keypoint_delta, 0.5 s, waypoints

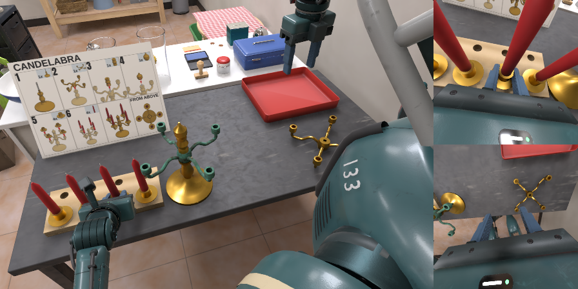R 196 338 607, 0 100 0, 91 0 41, 60. L -280 585 395, -19 57 80, 97 0 23, 27. Base. Camera 635, -2 71 70, 100 3 0

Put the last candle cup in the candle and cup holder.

R500500500 L500508499474499494527499507
